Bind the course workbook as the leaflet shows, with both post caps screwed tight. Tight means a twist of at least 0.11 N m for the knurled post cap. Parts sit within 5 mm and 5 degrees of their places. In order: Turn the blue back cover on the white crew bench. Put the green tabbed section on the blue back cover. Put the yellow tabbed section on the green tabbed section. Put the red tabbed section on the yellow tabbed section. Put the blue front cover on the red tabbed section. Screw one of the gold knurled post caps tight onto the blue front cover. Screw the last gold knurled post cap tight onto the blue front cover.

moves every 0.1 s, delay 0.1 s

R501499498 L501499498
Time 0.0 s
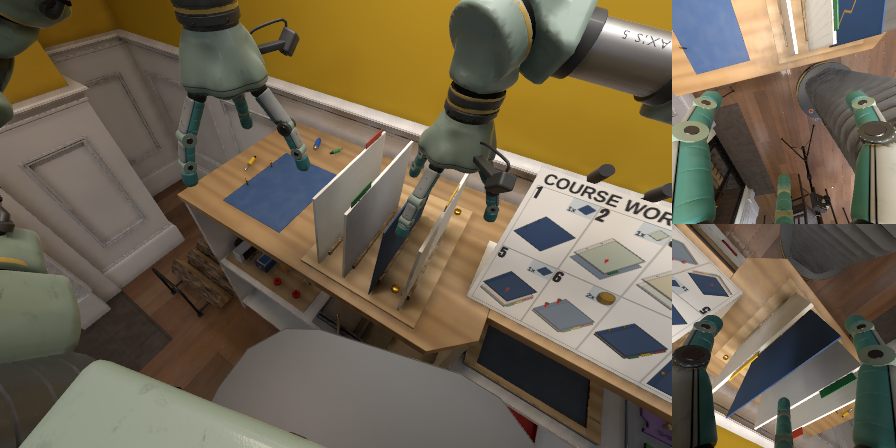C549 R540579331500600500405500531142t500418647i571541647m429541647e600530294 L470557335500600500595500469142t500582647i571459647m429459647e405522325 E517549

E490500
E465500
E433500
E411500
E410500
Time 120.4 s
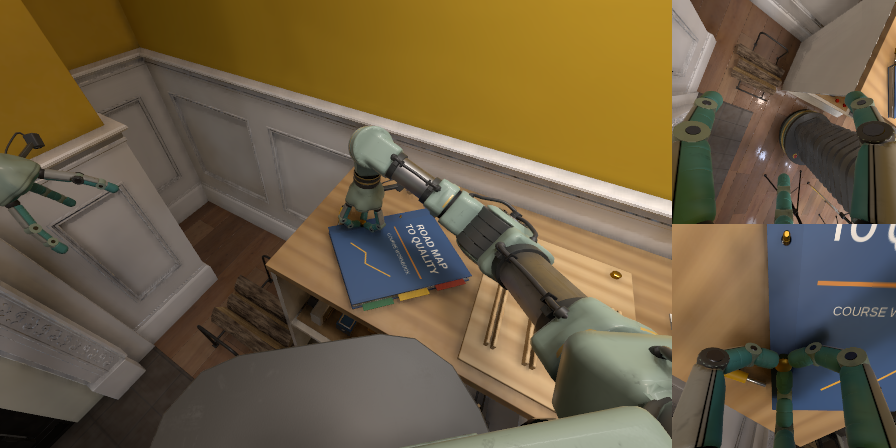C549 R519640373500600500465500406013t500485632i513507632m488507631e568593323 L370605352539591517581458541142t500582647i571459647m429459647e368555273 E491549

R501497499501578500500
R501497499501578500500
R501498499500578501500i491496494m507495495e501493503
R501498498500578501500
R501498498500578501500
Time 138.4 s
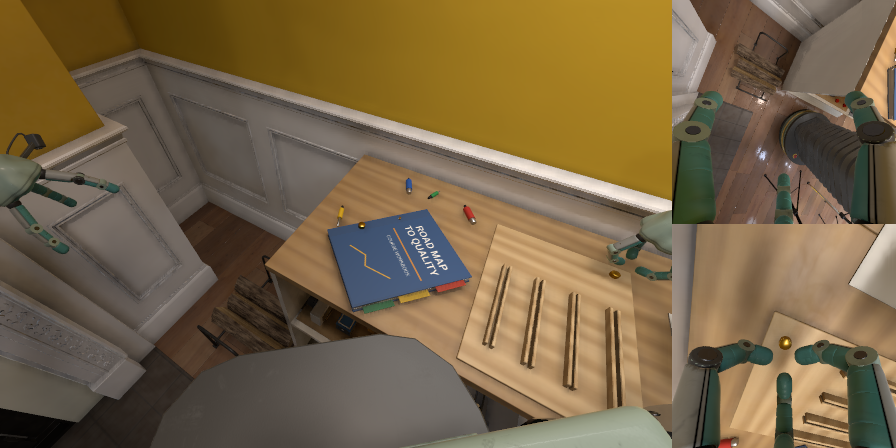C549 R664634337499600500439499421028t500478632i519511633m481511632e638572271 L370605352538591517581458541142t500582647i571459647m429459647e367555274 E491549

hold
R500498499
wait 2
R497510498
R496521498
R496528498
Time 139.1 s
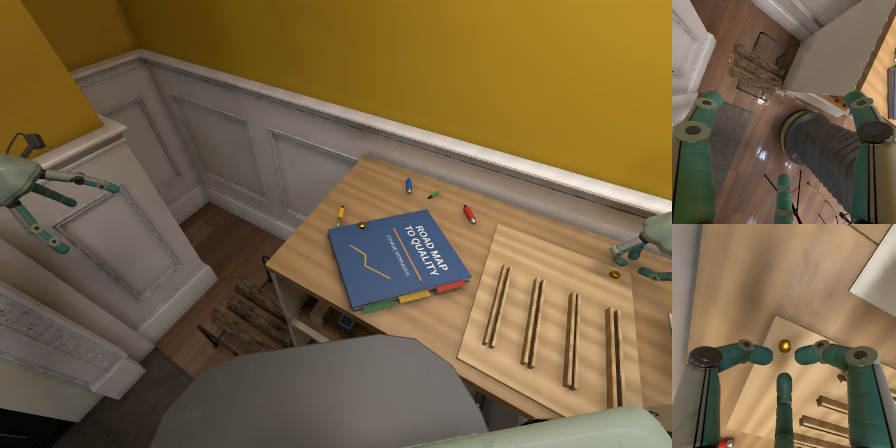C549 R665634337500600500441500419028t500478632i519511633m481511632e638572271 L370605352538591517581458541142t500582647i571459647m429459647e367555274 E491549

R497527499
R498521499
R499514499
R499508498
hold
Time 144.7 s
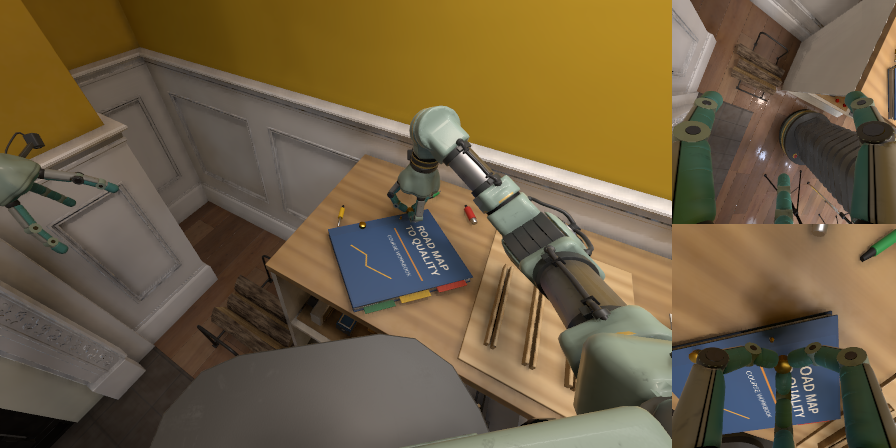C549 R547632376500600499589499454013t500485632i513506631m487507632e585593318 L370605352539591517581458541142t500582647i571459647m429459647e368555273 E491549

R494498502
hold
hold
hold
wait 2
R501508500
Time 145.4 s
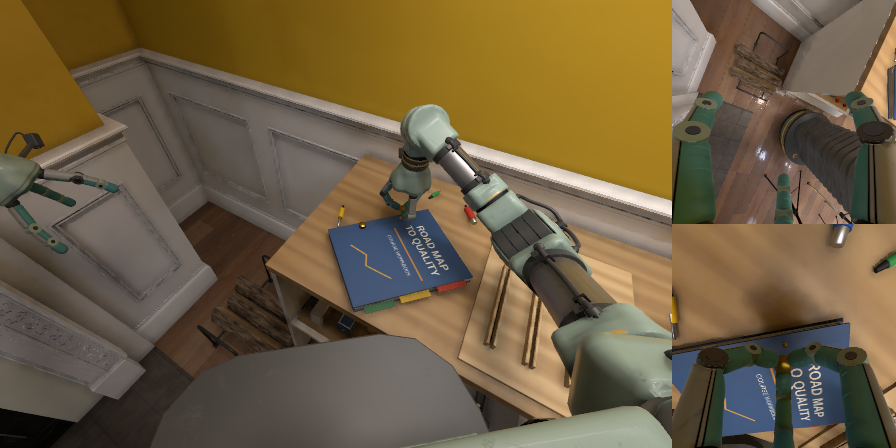C549 R544632378500600500590500455013t500485632i513506631m487507632e581593320 L370605352539591517581458541142t500582647i571459647m429459647e368555274 E491549

R502516501
R501516502
R501510501
Ri495498497m504497497
hold
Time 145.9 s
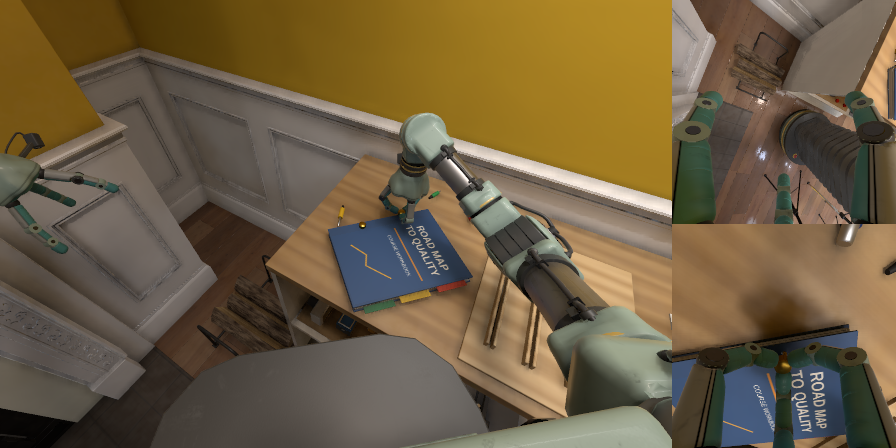C549 R544637379500600500590500455013t500485632i513506631m487507632e579596319 L370605352539591517581458541142t500582647i571459647m429459647e368555273 E491549

hold
hold
R502502498
R502506497
R502508497
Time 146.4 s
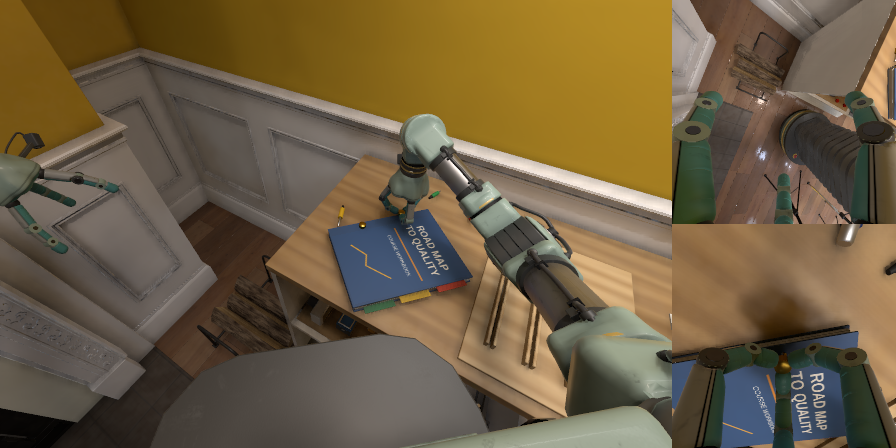C549 R544638379500600500590500455013t500485632i512507631m487506632e579596319 L370605352539591517581458541142t500582647i571459647m429459647e368555274 E491549

R502508498
R502505498
hold
R501501498
hold
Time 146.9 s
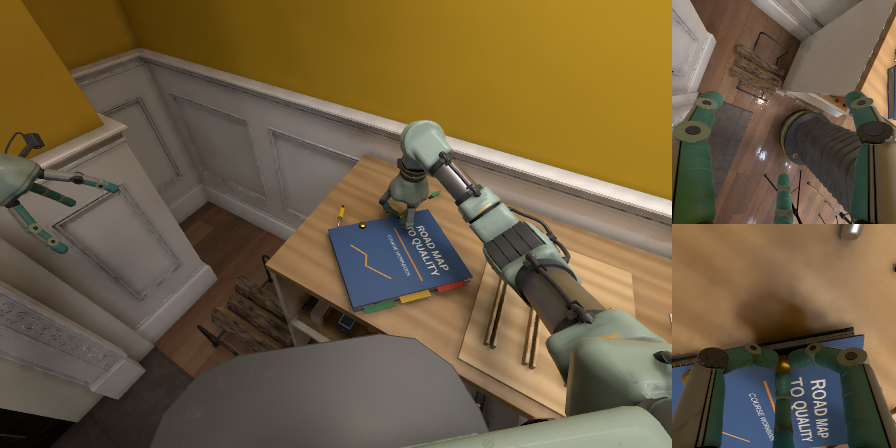C549 R545640378500600500589500455013t500485632i512507631m487506631e579598318 L370605352539591517581458541142t500582647i571459647m429459647e368555273 E491549

hold
R501499499500508500500t500505497i495496497m505497497
R501499499500518500500t500507496i492495495m508495495
R501499499500537500500e496498502
R501499499500555500500
R501499499500568500500
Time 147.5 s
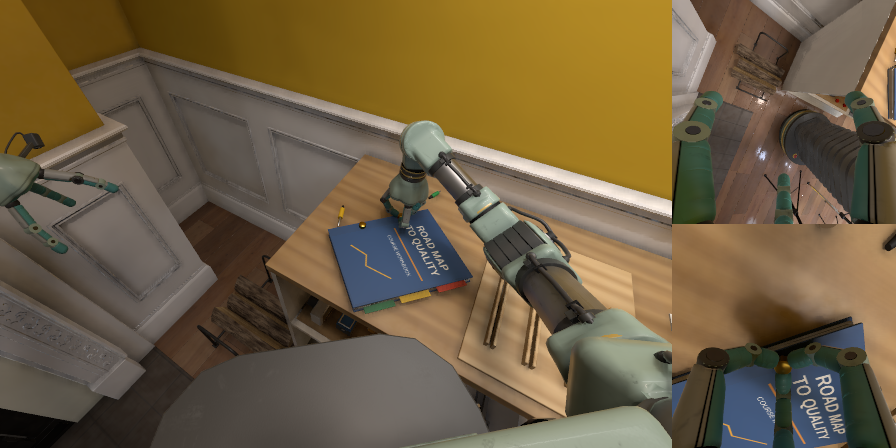C549 R545641378500600500576500435012t500485631i512506631m488506631e579598318 L370605352539591517581458541142t500582647i571459647m429459647e368555274 E491549

R501499499500574500500
R501499499500575500500
R501499499500576500500e501495503
R501499499500576500500
R501498500501576500500
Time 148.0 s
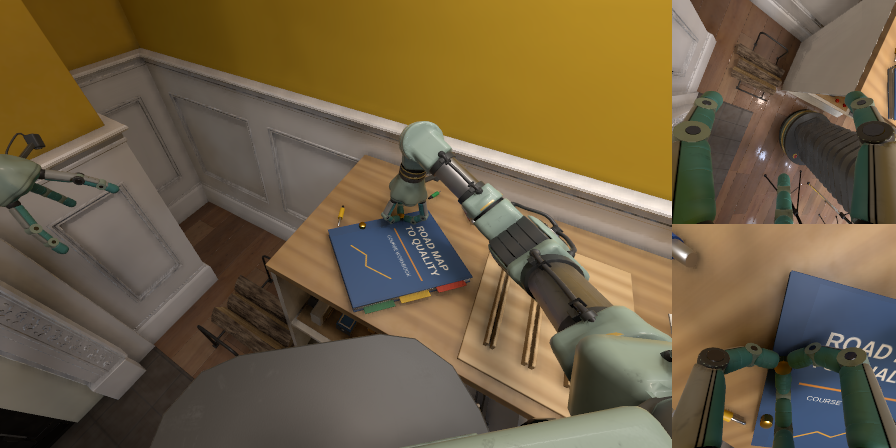C549 R545641378500600500486500401012t500485631i512506631m488506631e581595319 L370605352539591517581458541142t500582647i571459647m429459647e368555274 E491549

R501498500501576500500
R501498500501576500500
R501499499500577501500e500495503
R501499500500577501500
R502499500500577501500
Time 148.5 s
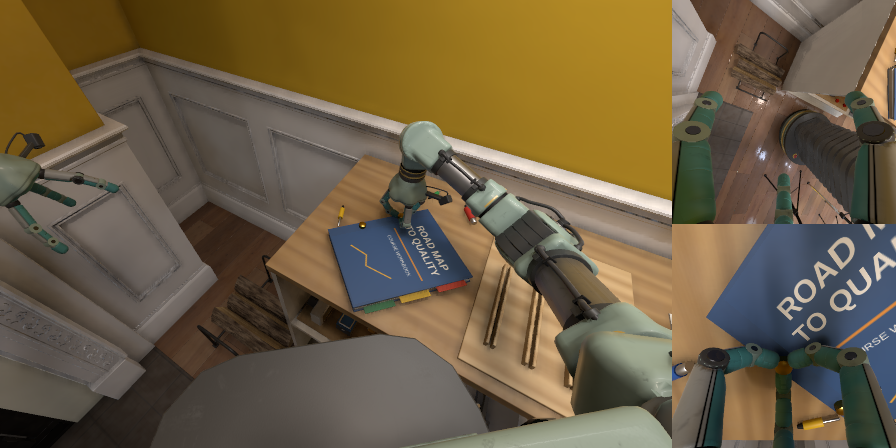C549 R545641378500600500407500463012t500486631i512506631m488506631e583593320 L370605352539591517581458541142t500582647i571459647m429459647e368555274 E491549

R502498500500576500500
R502498499500576500500
R502498499500576500500t500505497i493496496m507495495
R501498499500576500500e500494503
R501498499500576500500
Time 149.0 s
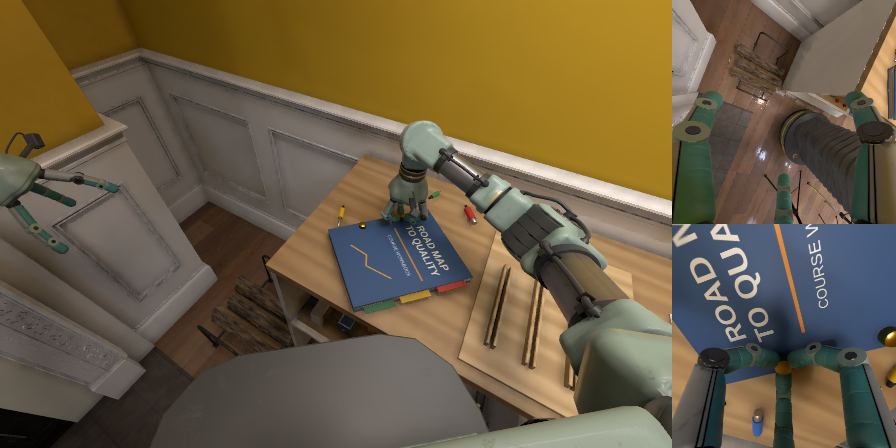C549 R545641378500600500422500562012t500486631i513506631m488506631e585590320 L370605352539591517581458541142t500582647i571459647m429459647e368555274 E491549

R501498499500577500500
R501498499501577500500
R502499499501577500500
R502499499501576500500e500495502
R502499499500576500500
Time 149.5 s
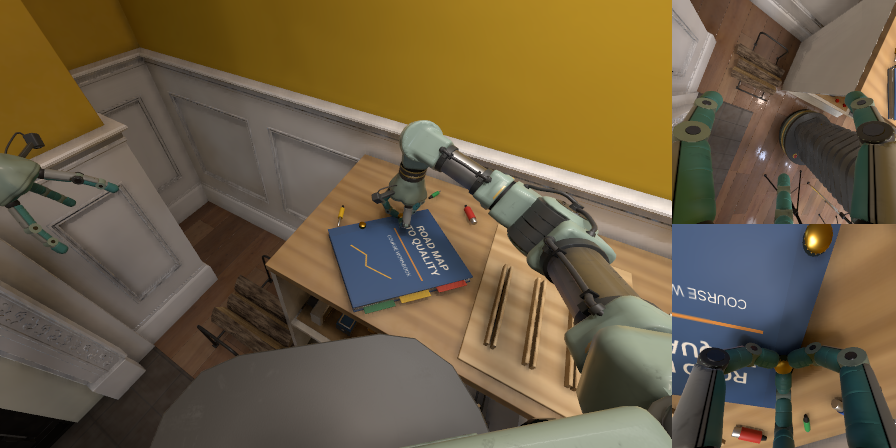C549 R544641378501600500515500599012t500485632i513506631m488506631e586586321 L370605352539591517581458541142t500582647i571459647m429459647e368555273 E491549

R502499499500576500500
R501498498500576500500
R501498498501572500500
R501498498501553501500
R501499498500531501500
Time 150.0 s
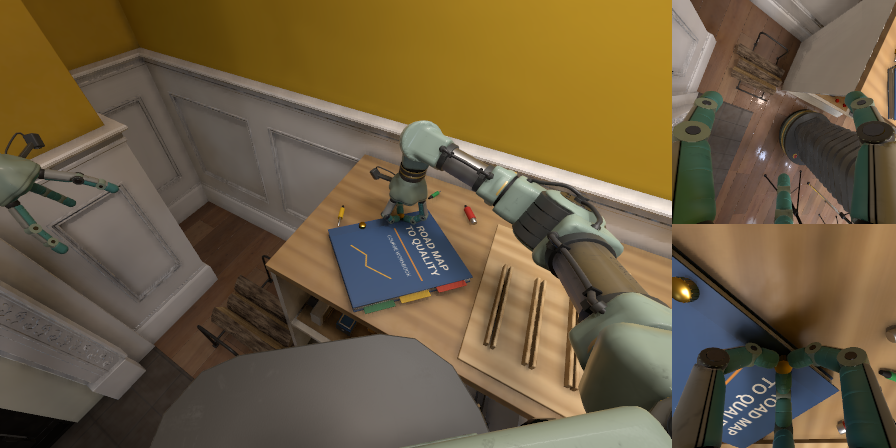C549 R545641378501600500592499538012t500485632i513506631m488506631e587584322 L370605352539591517581458541142t500582647i571459647m429459647e368555273 E491549

hold
R501499499500504500500
hold
hold
hold
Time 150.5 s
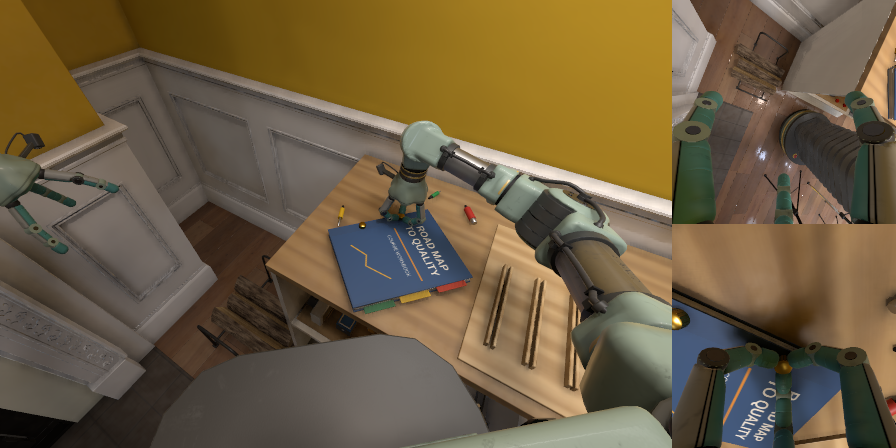C549 R545641378501600500598499521012t500485632i513506631m488506631e588583322 L370605352539591517581458541142t500582647i571459647m429459647e368555274 E491549

R501498499500498500500t500503498i496498498m503498498
R501498499500492500500t500501500i499500500m501500500
R500497499500472500500t500498500i501501500m499501500
R500498498500450500500t500497500i502501500m498501500e493508500
R500498498500432500500t500496499i503501499m497502499
R501498499500424500500i503501500
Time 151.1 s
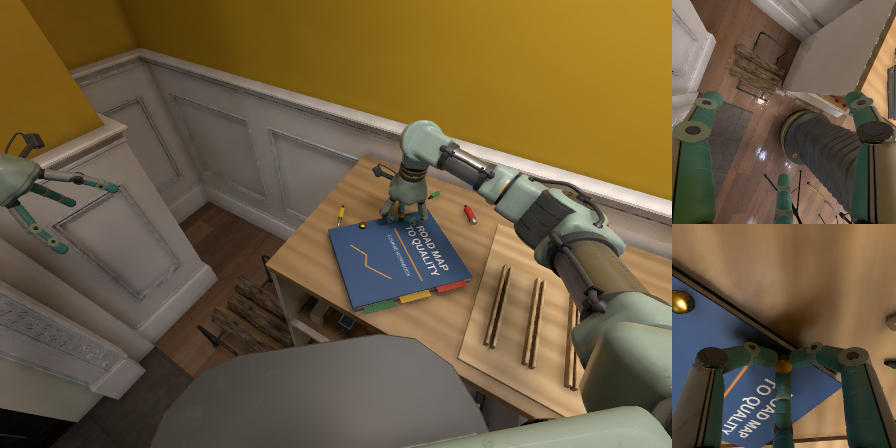C549 R545641378501600500585499552017t500482632i514508632m486507632e587584322 L370605352539591517581458541142t500582647i571459647m429459647e368555274 E491549

R501498499500421500500t500498500i503501500m498502500
R501499499499421500500i502502500m498502500
R501499499499421500500t500499501i502502501m498501501e491510499
R501499499500421500500m498501501
R501499499500420500500
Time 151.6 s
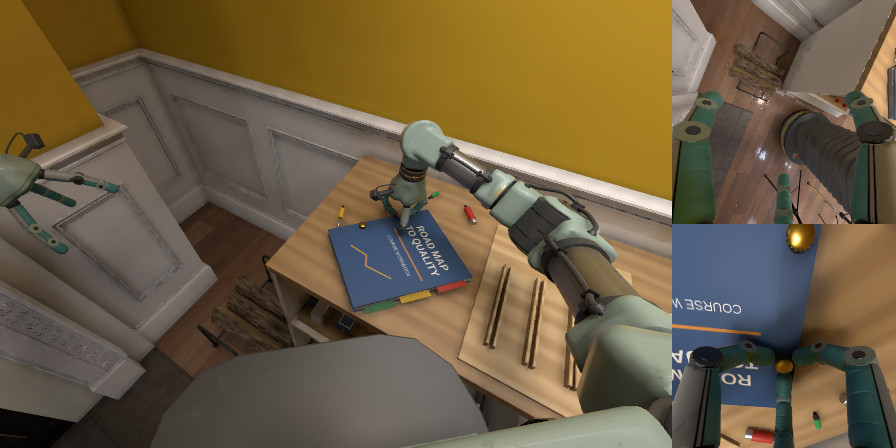C549 R545640378500600500495500600024t500479632i518510632m483510632e586588321 L370605352539591517581458541142t500582647i571459647m429459647e368555274 E491549

R501499499500420500500
R501499499500420500500
R501499499500420500500e490509500
R500499499500420500500
R500499499500420500500
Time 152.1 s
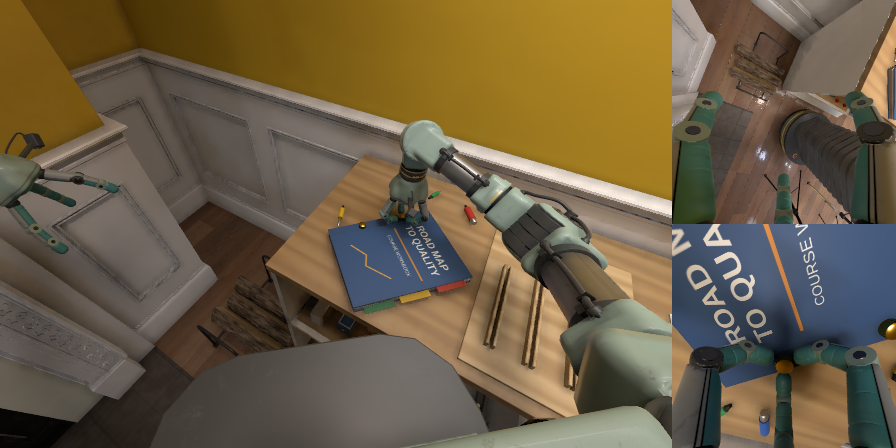C549 R545641378500600500413500550025t500479632i518510632m482510632e585590320 L370605352539591517581458541142t500582647i571459647m429459647e368555274 E491549

R501499499500421500500
R501499499500421500500
R501498499500421500500e490508499
R501498499500420500500
R501498499500420500500
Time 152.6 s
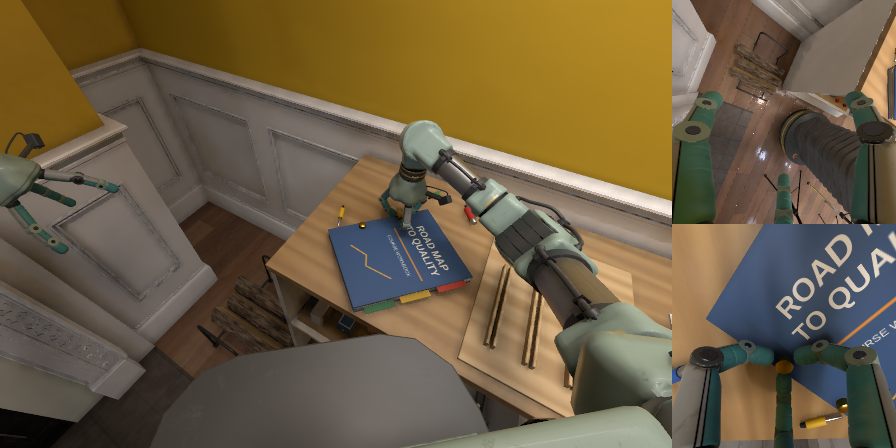C549 R545641378500600500416500446025t500479632i518510632m482510632e582593320 L370605352539591517581458541142t500582647i571459647m429459647e368555274 E491549

R501499498500420500500
R501499498500420500500
R501499499500420500500e490508499
R501498499500420500500
R501498499500420500500
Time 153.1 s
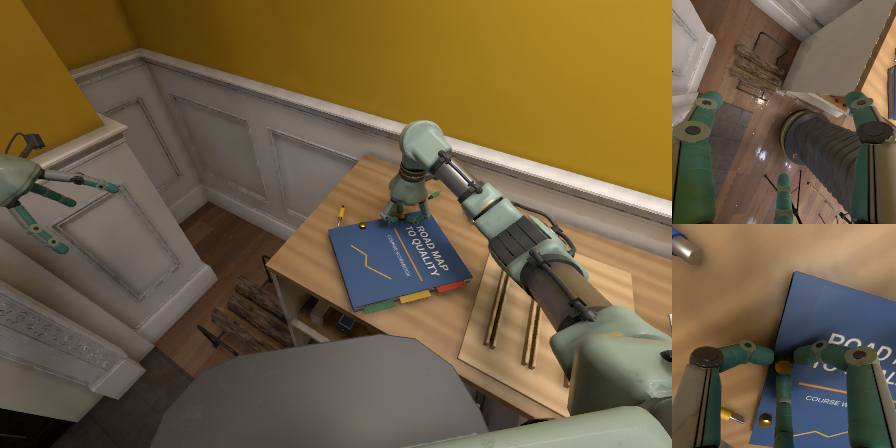C549 R545641378500600500510499401025t500479632i518510632m482510632e580595319 L370605352539591517581458541142t500582647i571459647m429459647e368555274 E491549

R501498499500421500500
R502499498500425500500e491507499
R502499498500445500500
R501499498500468500500
hold
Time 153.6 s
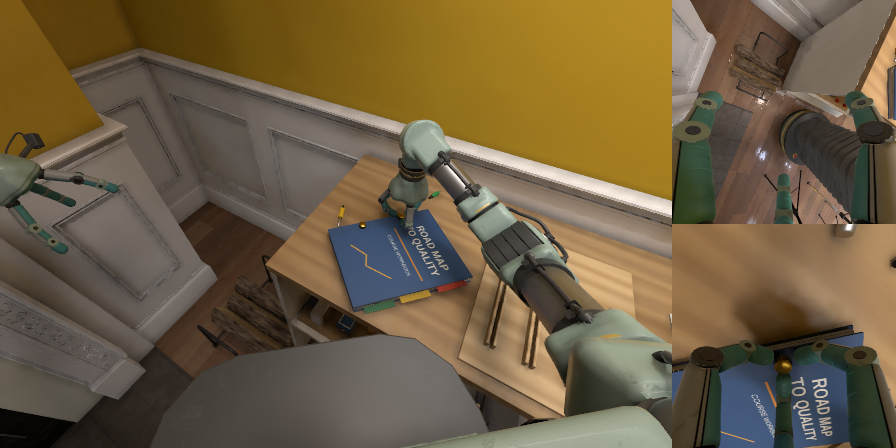C549 R545640378501600500591499458025t500479632i518510632m482510632e578598318 L370605352539591517581458541142t500582647i571459647m429459647e368555274 E491549

hold
hold
hold
R501498499500502501500t500505500i496498500m504498500
R501498498500505501500
R501497498500511500500t500505500i496498500m504498500
